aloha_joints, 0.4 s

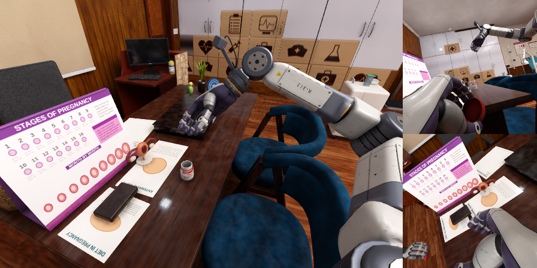R joints 94 76 -70 105 -59 73 -119, 482 -253 1074, -27 79 -54, 90 1 -45, 71, tips 14 4 124, 21 89 125, 4 89 125, -13 90 122, -27 88 109. L joints -12 22 8 113 110 -73 -54, 373 134 794, -2 -84 -55, -46 49 -74, 43, tips 14 -17 125, 21 -74 125, 4 -74 125, -12 -68 122, -28 -70 109. Torso joints 580. Head -34 32. Camera 125 -49 1313, 70 -47 -54, -55 -83 0
[-0.205, 0.382, 0.131, 1.969, 1.924, -1.278, -0.950, 0.44, 0.014, -0.017, 0.125, 0.021, -0.074, 0.125, 0.004, -0.074, 0.125, -0.012, -0.068, 0.122, -0.028, -0.070, 0.109, 1.632, 1.322, -1.227, 1.825, -1.029, 1.276, -2.085, 0.74, 0.014, 0.004, 0.124, 0.021, 0.089, 0.125, 0.004, 0.089, 0.125, -0.013, 0.090, 0.122, -0.027, 0.088, 0.109, 0.580, -0.587, 0.567]

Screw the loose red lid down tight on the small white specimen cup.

[-0.102, 0.281, 0.049, 2.081, 1.894, -1.109, -0.728, 0.29, 0.015, -0.034, 0.122, 0.020, -0.064, 0.123, 0.004, -0.067, 0.123, -0.012, -0.068, 0.122, -0.028, -0.069, 0.109, 1.490, 1.390, -1.266, 1.844, -0.903, 1.106, -2.080, 0.74, 0.015, 0.004, 0.124, 0.021, 0.089, 0.125, 0.004, 0.089, 0.125, -0.012, 0.090, 0.122, -0.028, 0.092, 0.108, 0.580, -0.587, 0.567]
